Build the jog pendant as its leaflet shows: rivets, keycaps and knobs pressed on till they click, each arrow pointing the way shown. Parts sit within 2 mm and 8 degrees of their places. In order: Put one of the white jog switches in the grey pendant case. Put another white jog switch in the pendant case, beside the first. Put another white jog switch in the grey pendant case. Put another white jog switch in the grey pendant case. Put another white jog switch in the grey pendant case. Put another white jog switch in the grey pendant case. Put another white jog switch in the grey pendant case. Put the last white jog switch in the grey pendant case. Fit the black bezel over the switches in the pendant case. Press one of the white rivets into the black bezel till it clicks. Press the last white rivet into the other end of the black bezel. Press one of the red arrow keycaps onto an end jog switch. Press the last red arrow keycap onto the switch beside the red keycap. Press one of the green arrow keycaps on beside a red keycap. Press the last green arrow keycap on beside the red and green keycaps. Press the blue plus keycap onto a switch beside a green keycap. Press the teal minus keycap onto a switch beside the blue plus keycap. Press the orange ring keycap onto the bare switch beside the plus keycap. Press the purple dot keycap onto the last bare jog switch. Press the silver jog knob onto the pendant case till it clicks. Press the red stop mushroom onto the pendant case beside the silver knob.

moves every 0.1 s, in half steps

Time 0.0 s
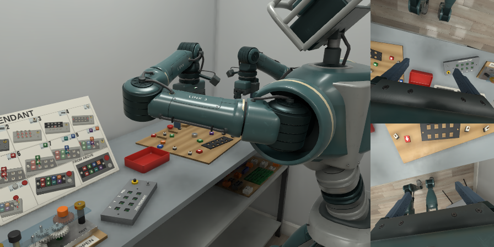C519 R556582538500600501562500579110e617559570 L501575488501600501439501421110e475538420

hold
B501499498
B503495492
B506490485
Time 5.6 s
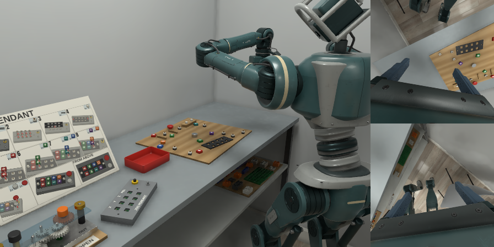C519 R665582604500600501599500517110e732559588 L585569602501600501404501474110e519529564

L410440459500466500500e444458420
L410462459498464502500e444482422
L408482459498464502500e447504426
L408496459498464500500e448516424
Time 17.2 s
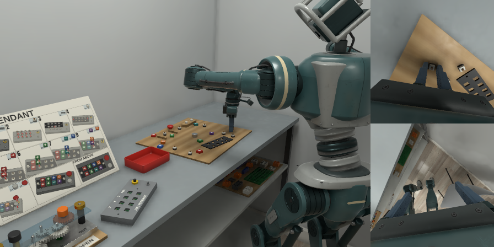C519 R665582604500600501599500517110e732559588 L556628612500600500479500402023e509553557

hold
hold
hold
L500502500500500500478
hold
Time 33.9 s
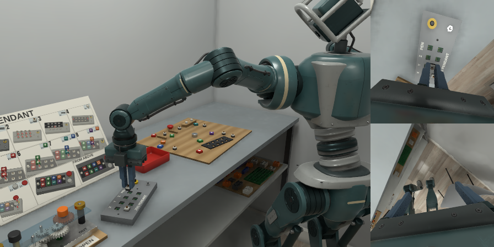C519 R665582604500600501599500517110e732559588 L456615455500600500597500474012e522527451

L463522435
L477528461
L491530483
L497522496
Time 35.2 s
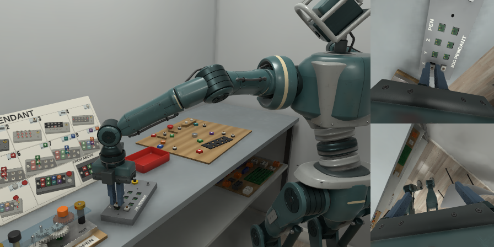C519 R665582604500600501599500517110e732559588 L449622443500600500597500475012e517537452

L500508498498500500500
L500510498
L500508500
L500508500
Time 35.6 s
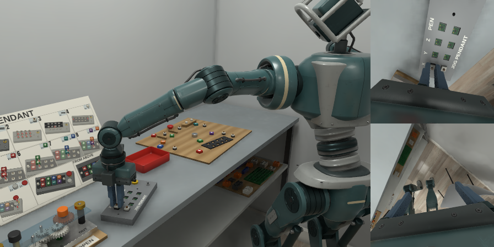C519 R665582604500600501599500517110e732559588 L449623443499600500597501475012e517537453

L500512498
hold
hold
L500504500
hold
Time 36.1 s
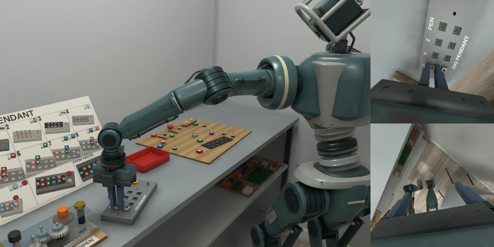C519 R665582604500600501599500517110e732559588 L449624443499600499597501475012e517538453

L500504500500500500515
L500502500500500500508
L500500500
L500496500
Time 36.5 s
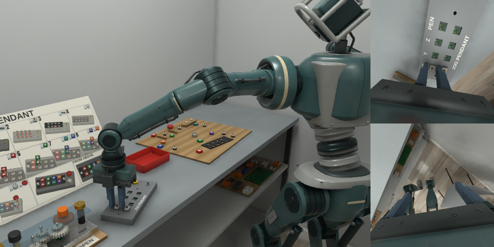C519 R665582604500600501599500517110e732559588 L449625443499600499597501475020e517538453

hold
hold
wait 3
L500490500
L500480500
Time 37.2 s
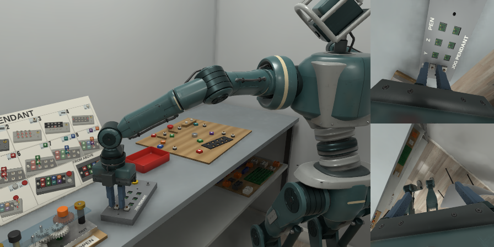C519 R665582604500600501599500517110e732559588 L449623443499600499597501475020e517537453

L503468506
L507462515500500500509
L515474540500504500500
L524490569500506500500e515468495
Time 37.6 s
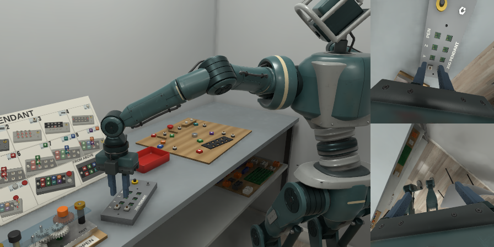C519 R665582604500600501599500517110e732559588 L451617449499600499596501473029e519531452

L529498588500508500500
L533500596502510500500
L535500599502510498500
L535500599500508498500
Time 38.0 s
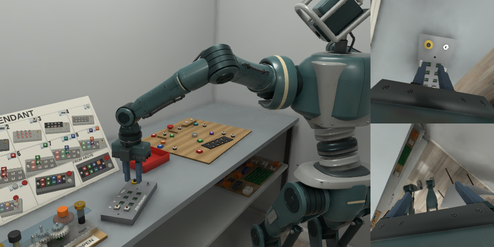C519 R665582604500600501599500517110e732559588 L458617469499600500594500467029e521524453

L536500601500510500500
L536500601500510500500
L533500598502508500500
L533500600502508500500e482492523
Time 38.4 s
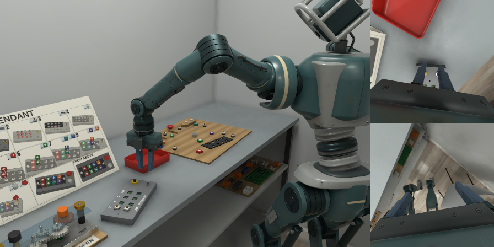C519 R665582604500600501599500517110e732559588 L465617491499600500592501461029e518518459

L534500602500510500500
L535500599500510500500
L535502599500510500500
L533500600502510500500
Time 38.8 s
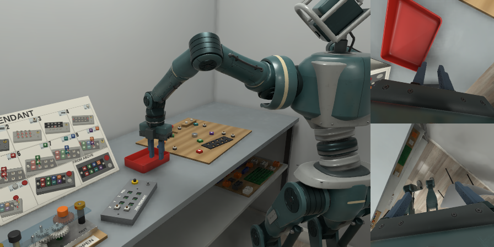C519 R665582604500600501599500517110e732559588 L473617513499600499589501454029e513518466

L534500602502510500500
L533500600500510500500
L533500600500510500500e464532539
L533500600500510500500
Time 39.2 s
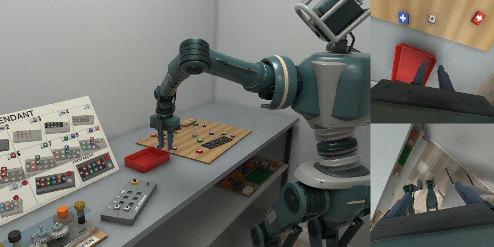C519 R665582604500600501599500517110e732559588 L480617534499600500585501448029e505522474

L534500602502510500500
L533502598500508500500
L529506586500508502500
L522512569500506502500
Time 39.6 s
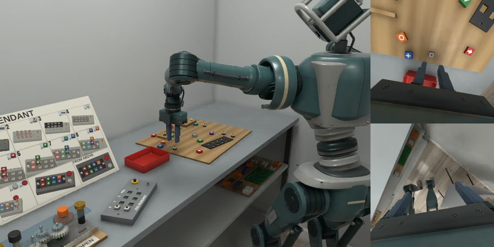C519 R665582604500600501599500517110e732559588 L486618554499600500582501443029e498532485

L513520542502504500500
L507524517
L500518502
L500510500
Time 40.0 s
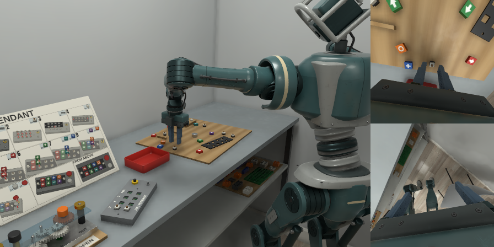C519 R665582604500600501599500517110e732559588 L487622558499600500581501442029e495537489

hold
hold
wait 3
L498504498500498500500
L497510496500496500500
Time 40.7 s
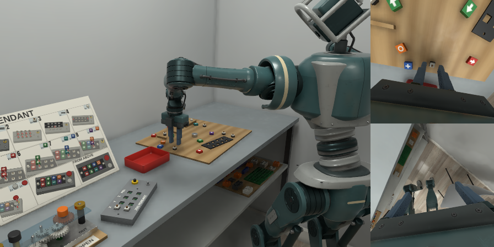C519 R665582604500600501599500517110e732559588 L487622557499600501582501442029e495537489

L499518496500496500500
L500522498
L500518500500498500500
L500510500
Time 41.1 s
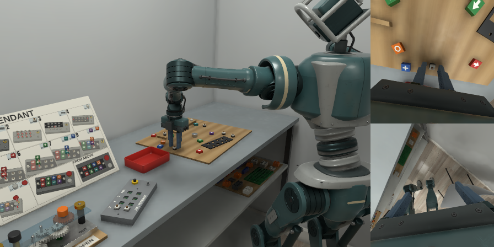C519 R665582604500600501599500517110e732559588 L487626557499600501583501444029e495538490

L500504500
hold
L500500500500500500471
hold
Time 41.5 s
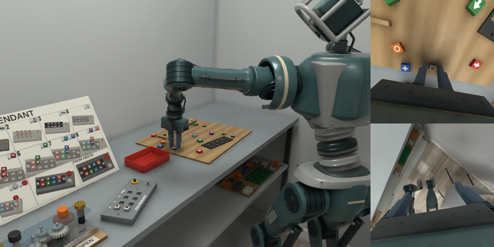C519 R665582604500600501599500517110e732559588 L487627557499600501583501444026e495538490

hold
hold
hold
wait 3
L500490500
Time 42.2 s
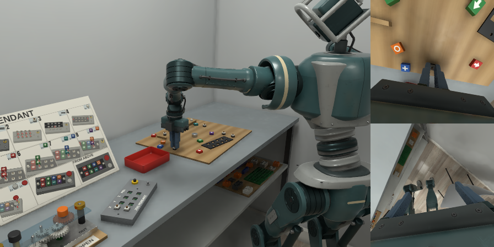C519 R665582604500600501599500517110e732559588 L487627557499600501583501444012e495538490

L500476498
L496454490
L492440479500498500500
L488450451500496500500
